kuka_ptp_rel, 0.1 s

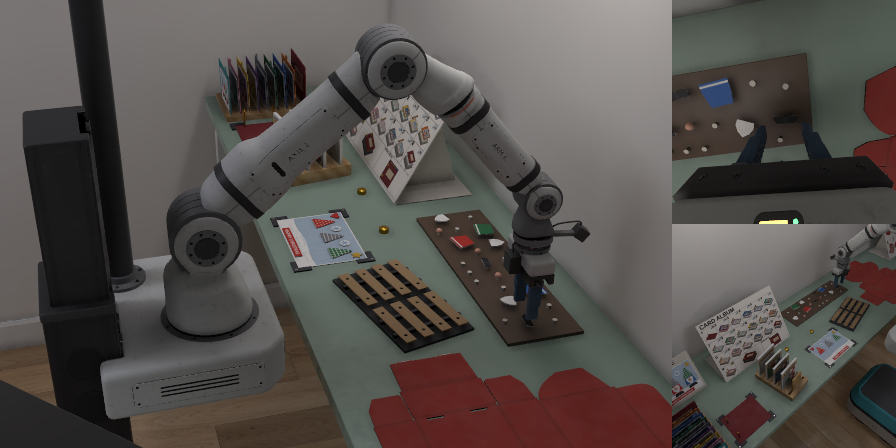R joints 4 43 96 0 40 0, 631 -43 54, 1 0 -100, -7 -100 0, 50. Torso joints 481. Base. Camera -108 -1360 1035, 24 84 -48, 96 -28 0

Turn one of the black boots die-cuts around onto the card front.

PTP_REL {A1 0.08, A2 0.09, A3 0.01, A4 0.02, A5 -0.09, A6 -0.10}
